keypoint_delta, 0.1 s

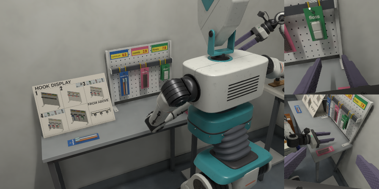R 501 408 1330, -76 63 19, 22 -3 97, 128. L 195 673 1402, -34 23 91, 94 1 35, 52. Base. Camera 804, -3 45 89, 100 6 0

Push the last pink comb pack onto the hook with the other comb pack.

R500500500 L509500497505536490505536491 B500500500
